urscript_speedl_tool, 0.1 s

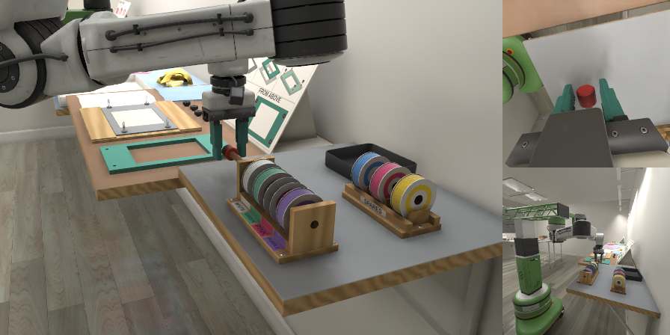R -41 333 926, 1 100 -3, 92 0 39, 41. Camera 383, 0 37 93, 100 -1 0

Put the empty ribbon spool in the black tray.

speedl(in_tool([-0.007, -0.004, -0.097, 0.00, 0.00, 0.00]), a=5)
rq_move(143)
